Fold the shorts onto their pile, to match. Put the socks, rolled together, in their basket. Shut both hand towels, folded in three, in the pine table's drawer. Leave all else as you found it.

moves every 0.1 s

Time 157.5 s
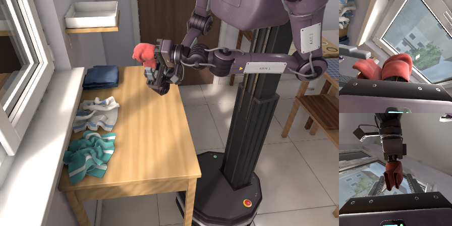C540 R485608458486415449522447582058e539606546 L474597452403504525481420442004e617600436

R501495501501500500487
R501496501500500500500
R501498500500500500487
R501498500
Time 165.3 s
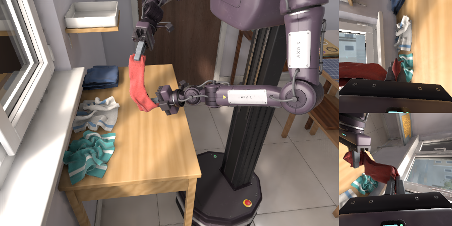C540 R473608453477551417487414451004e515578583 L478657453413541526540591488004e594600392

R499502498502500499500 L502505500484507503500
R500502498502500499500 L502505500484507503500
R500501498502500500500 L502505500483507502500
R500501499502500500500 L502505500483507503500
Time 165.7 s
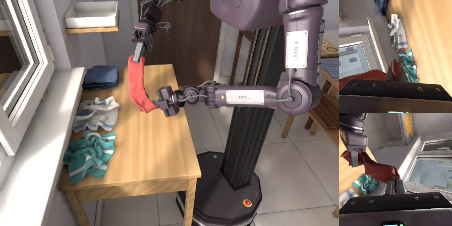C540 R473609453478553418486415449004e514579581 L478659453414544524533586461004e591600390

R500501499502500500500 L501505499484508503500
R500501499502500500500 L502505500484508503500
R501501498 L502504500484508503500
R501500499 L501503500485509503500
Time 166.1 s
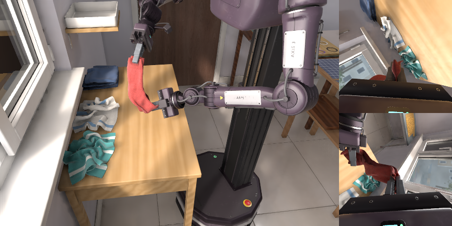C540 R472610452478555419486416447004e513580579 L478662453415547524524575438004e588599389

R500500499501500499500 L501503499485509503500
L502504499485509503500
R501500499 L502505500484509503500
R501500499 L501505500484509503500
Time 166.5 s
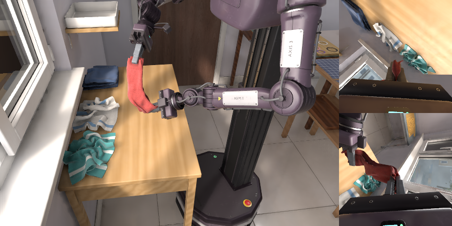C540 R472610452478556420485417446004e512580579 L479664453416549524511558419004e585598386

R501500499501500500500 L501503500485509503500
L502503500485509503500
R501499499 L501503499485509503500
L501504500484509503500
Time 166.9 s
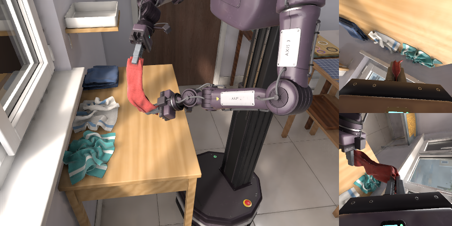C540 R472610451478556420485417446004e512580578 L479666453417551524496537407004e582597385

R501500499501500500500 L501503500484509504500
R501500499 L502503501485509503500
R501500499501500500500 L502503500485509503500
L501502500485508503500
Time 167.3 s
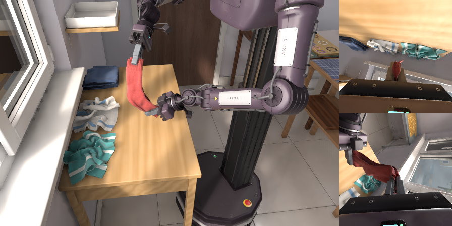C540 R471611451478557421485418445004e511581577 L479667453418553523482514403004e579596384

L501501500488507502500
L501501501492505502500
L502501500496502501500
L501499500
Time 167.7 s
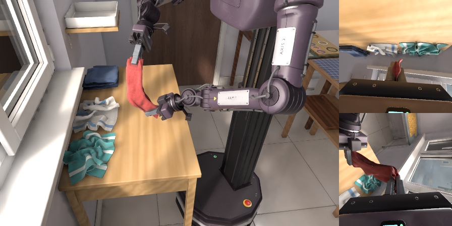C540 R471611451478557421485418445004e511581577 L479668453419554522476503403004e577596384

hold
hold
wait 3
L501499500499501501514
L502499500498502501522
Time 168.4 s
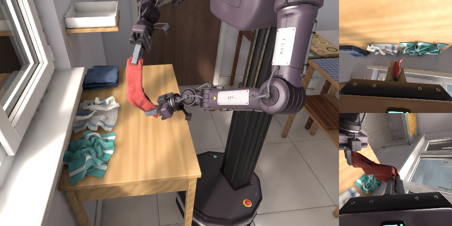C540 R471611451479557421485418445004e511581577 L479668453418553522476503403004e577596384

L502500500497502501500
R501499500 L502500500496502501531
L501499500496502501500
L501499500496503501511
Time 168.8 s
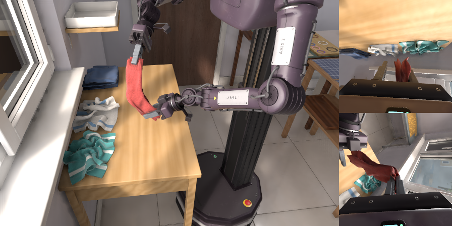C540 R471611451479557421485418445004e511581577 L479668453418554522473497404042e576596384

L502499499496503501500
L503498499495503502500
L505496498494504502500
L508495497494504502503
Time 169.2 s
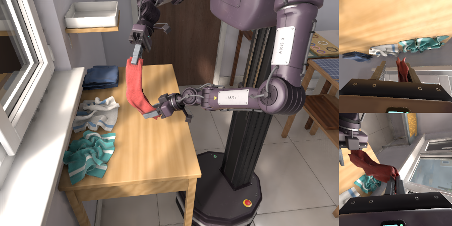C540 R471611451479557421485418445004e511581577 L480667453418554522468489406051e576595382

L510493497494504502500
L511492498494504502500
L509494497495503501500
L506496498496502501500
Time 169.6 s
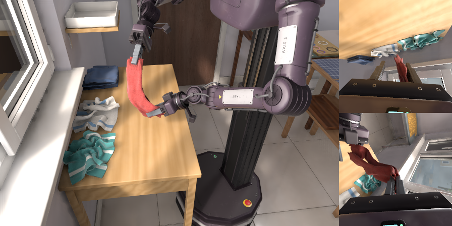C540 R471610451478557421485418445004e511581577 L484664452419554522463481409054e577593379

L504498499
L502499500499501500504
hold
hold
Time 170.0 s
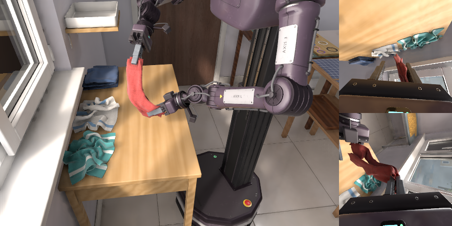C540 R471611451479557421485418445004e511581577 L484664452419554522462478410056e577592378

hold
L502500500501500500497
hold
hold
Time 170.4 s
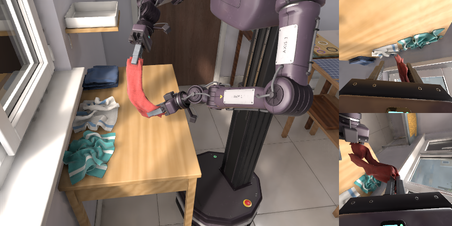C540 R471610451478557421485418445004e511581577 L485664452419554522461479410058e578592378

hold
hold
hold
hold
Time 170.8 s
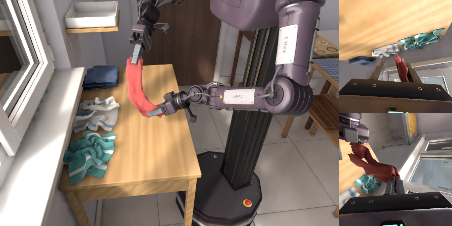C540 R471611451479557421485418445004e511581577 L485664452419554522461479410055e578592378

hold
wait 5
L500500498501499500506
L500501497502498500516
L500501496503498499500
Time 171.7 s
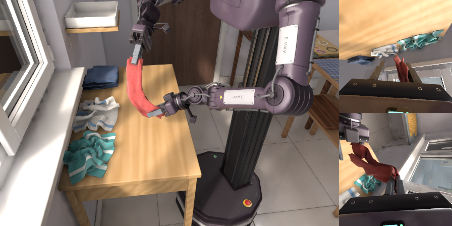C540 R471611451479557421485418445004e511581577 L484664451419554522463481409055e578592378

L500501495504497499526
L500501494505497499500
L500501494505497499526
L499501494505497499500
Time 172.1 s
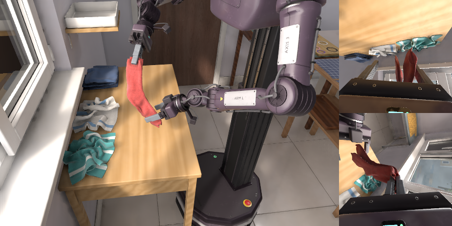C540 R471611451479557421485418445004e511581577 L484665448418554522467489406091e579592378

L500501495505497499510
L500501494505497499500
L500501494504497499504
L500501495503497499500
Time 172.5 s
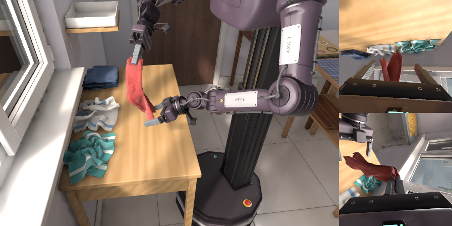C540 R471611451478557421485418445004e511581577 L483666446418553522471496404105e580592377

L500500497502498499500
hold
hold
hold
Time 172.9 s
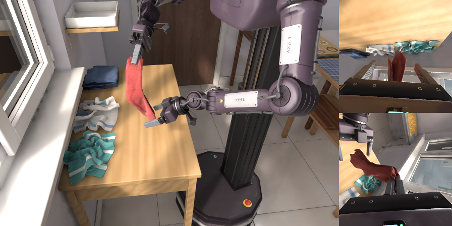C540 R471611451478557421485418445004e511581577 L483666445418554522473497404105e580592377

hold
hold
hold
hold
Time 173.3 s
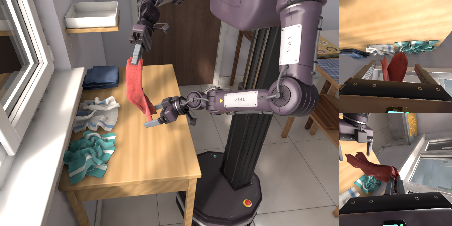C540 R471611451478557421485418445004e511581577 L483666445418554522472497404105e580592377

hold
hold
hold
hold
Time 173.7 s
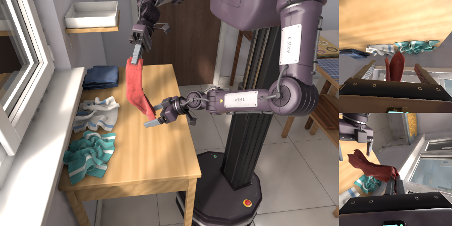C540 R471611451478557421485418445004e511581577 L483666445418554522472497404105e580592377

hold
hold
hold
hold
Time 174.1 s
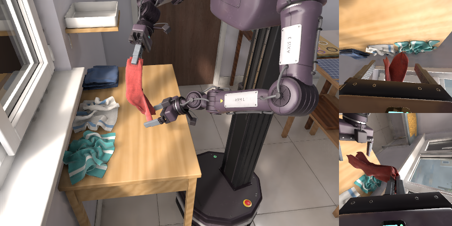C540 R471611451478557421485418445004e511581577 L483666445418554522472497404105e580592377

hold
hold
hold
hold
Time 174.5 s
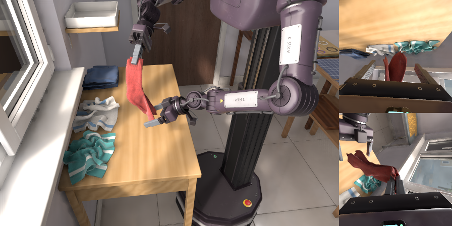C540 R471611451478557421485418445004e511581577 L483666445418554522472497404105e580592377

hold
hold
hold
hold
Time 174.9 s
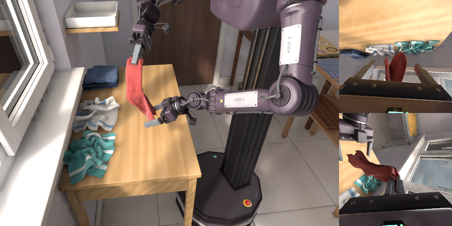C540 R471611451478557421485418445004e511581577 L483666445418554522472497404105e580592377

hold
hold
hold
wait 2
L499500501502499500485
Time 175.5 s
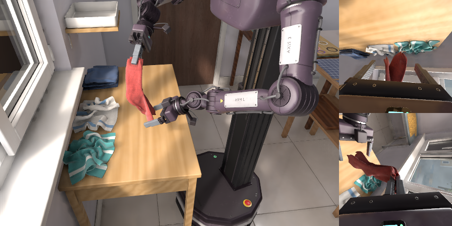C540 R471611451478557421485418445004e511581577 L483666445418554522472497404105e580592377

L496500501503499500471
L495500501502499499500
L496499501502498499460
L498499501503498500460
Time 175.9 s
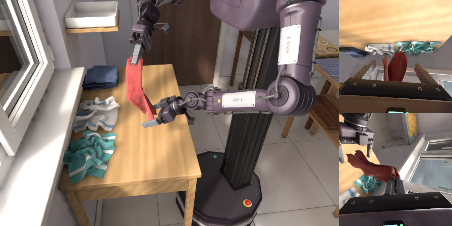C540 R471611451479557421485418445004e511581577 L481666446419554522475501403098e579592378

L499500501502499500463
L500499501501499500500
hold
hold
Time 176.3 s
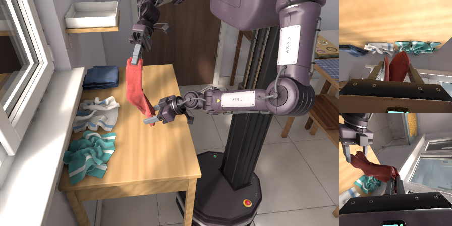C540 R471610451478557421485418445004e511581577 L480666446418553522476503403061e579593379

L501500500500500500485
hold
hold
hold
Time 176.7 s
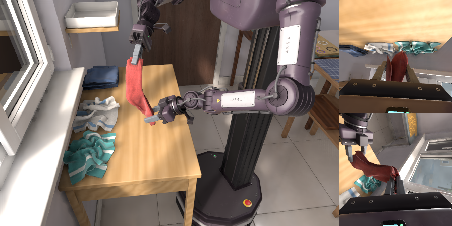C540 R471611451479557421485418445004e511581577 L480666446418553522476503403046e579593379

L501499500500500500484
hold
hold
hold
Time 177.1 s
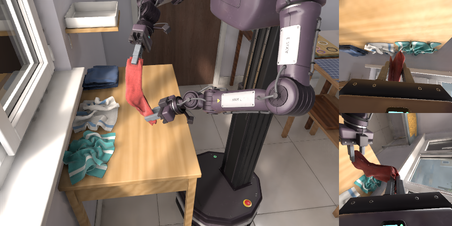C540 R471611451478557421485418445004e511581577 L480666446418553522476503403030e579593379

L501499500500500500485
hold
hold
hold
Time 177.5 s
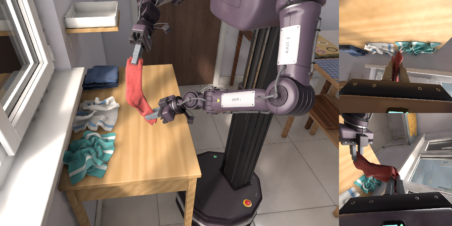C540 R471611451478557421485418445004e511581577 L480666446418554522476503403015e579593379

L501500500500500500485
hold
hold
hold
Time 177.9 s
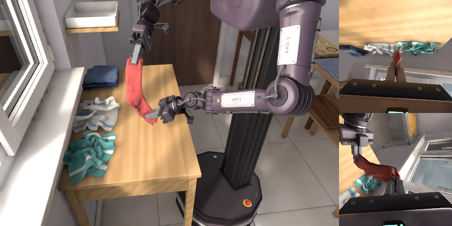C540 R471611451478557421485418445004e511581577 L480666446418554522476503403004e579593379

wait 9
L501499500501500500500
R502500500 L501499500504498499500e498499499
R503500499 L501499500508495499500
R504501499 L501499500512493498500
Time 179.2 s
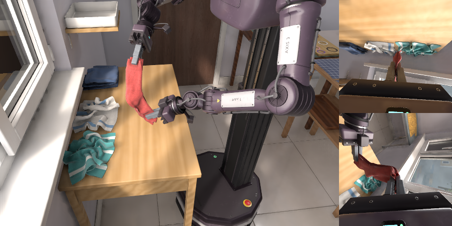C540 R472611451478557421485418445004e511581577 L480666446418553522480510403004e579593379

R504501498 L501499500514492498500
R504500498 L500498499515491498500
R503501498 L501498500516491497500
R503501498 L501498500516491497500
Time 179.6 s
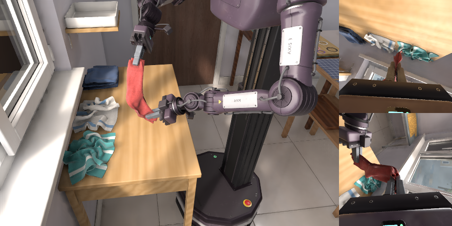C540 R473611450479557421485418445004e512582577 L480666446417551523493532406004e582594380

R503501498 L500498500515490497500
R504501498499500500500 L501499500515490497500
R504501499 L501499500516491498500
R504501499 L501499500516492498500
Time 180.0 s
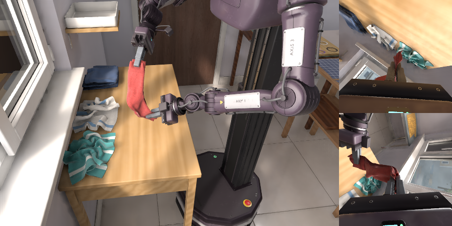C540 R474612449479556420485417446004e512582577 L480665446416549523508554416004e585595382

R503500498 L500498500516491497500
R502500498 L501498500516491497500
R502500499 L501498500516492497500
R503500499 L501498500516492497500
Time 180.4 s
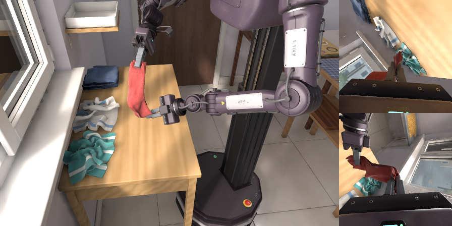C540 R474612449479556420485417446004e513583576 L480665446415547524521572434004e588596384

R504500498 L500499500516491497500
R503500498499500501500 L500499500516491497500
R503500499 L501498500515492498500
R503501499 L501499500515492497500
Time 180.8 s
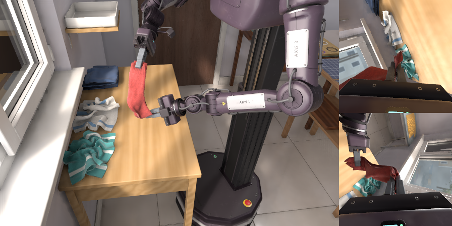C540 R475613448478555420486417447004e513584576 L480664446414544524531584456004e590598386

R503501498 L500499500516492497500
R503501498 L500498501517493497500
R503501498 L500498500517492497500
R503501498 L501498500516492497500
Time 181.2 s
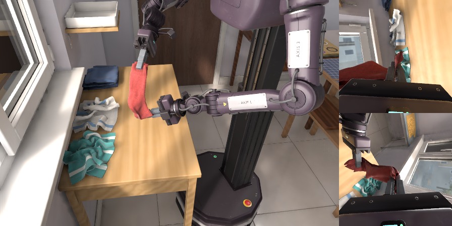C540 R476613447478555420486417447004e514584575 L479664446413542524539590483004e593599389

R503501498 L501499500516493497500
R503501498499500500500 L501499500516493497500
R503501498 L501499500516492497500
R503501499 L500498500516492497500
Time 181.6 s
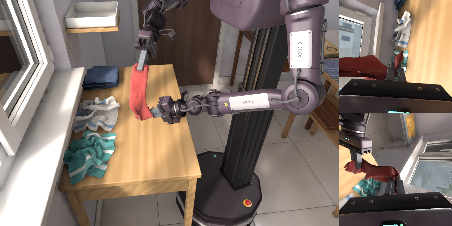C540 R477614446478554419486416447004e514585575 L479664446412540524544589511004e595600391

R503501499 L500498501517493497500
R503501499 L500498500517493498500
R503502499 L501498499516493497500
R503502498 L501498500516493497500
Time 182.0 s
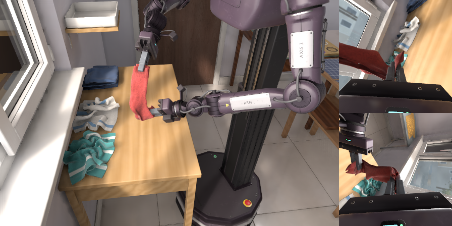C540 R477615446478555419486416447004e515586575 L479663446411538525545581538004e598601394

R504501498 L500498500517493497500
R503501498 L501499500517493497500
R503501498499500500500 L501499500516494497500
R503501498 L501499500517494497500
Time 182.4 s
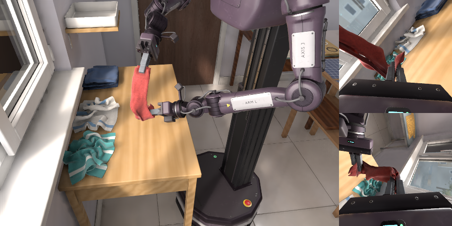C540 R478616445478554419486416448004e516586574 L479663446410535525543566561004e600602397

R503502498 L500499500517493497500
R503502499 L500499500517493497500
R503502499500500501500 L501499500517494497500
R503501498 L501498500517494497500e501501503
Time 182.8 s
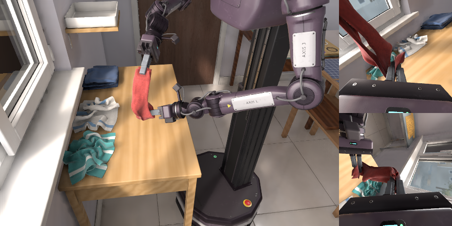C540 R479617444478554419486416448004e516587574 L478663446409533525538546580004e602603401

R503501498 L501498500517494497500
R503502498 L501498500517495497500
R503502498499500500500 L501499500517495497500
R503502499 L500498500517494497500
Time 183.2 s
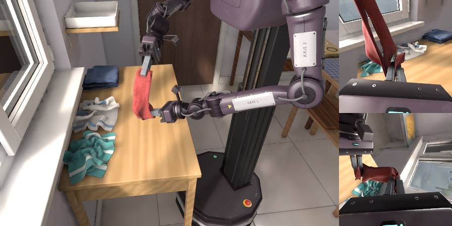C540 R480618443478553418486415449004e517588573 L478662446408530525532521592004e603603403

R502501499 L501498501517494497500
R502501499 L501498500517494497500
R502502499 L500498500517495497500
R501503499 L500499500517495496500
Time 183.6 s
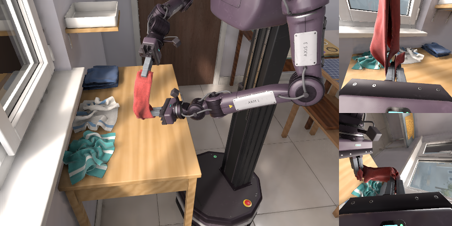C540 R480619443478553418486415449004e518588573 L478662446407528525524495597004e605604407

R501503499 L501500499517495496500
L501499500517495497500
R502501500499500500500 L501498500517495497500
R502501500 L501498501517495497500
